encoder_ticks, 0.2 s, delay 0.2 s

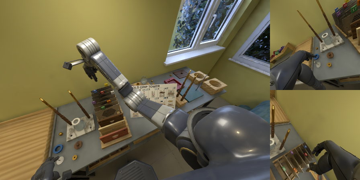R joints -12 71 -18 64 11 -98 8, 627 3 425, 0 -9 -100, 94 34 -4, 30, tips 15 24 124, 24 69 126, 7 70 125, -10 40 66, -21 39 59. L joints 69 -40 -16 133 22 -62 -48, 298 297 175, 12 3 -99, -95 -28 -13, 96, tips 15 12 123, 21 -106 124, 4 -106 125, -13 -107 122, -28 -104 102. Torso joints 681. Base. Head -26 46. Camera 106 -35 783, 63 -30 -72, -44 -90 0
1906,2853,1843,2777,2169,934,2134,30,15,24,124,24,69,126,7,70,125,-10,40,66,-21,39,59,2837,1594,1867,3565,2293,1342,1501,96,15,12,123,21,-106,124,4,-106,125,-13,-107,122,-28,-104,102,681,0,0,2048,1755,2568

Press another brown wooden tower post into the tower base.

2049,2809,1867,2905,2161,855,2126,31,15,24,124,23,70,125,7,70,125,-10,40,65,-21,39,59,2837,1594,1867,3563,2294,1344,1500,96,15,12,123,21,-106,124,4,-106,125,-13,-107,122,-28,-104,102,681,0,0,2048,1755,2568
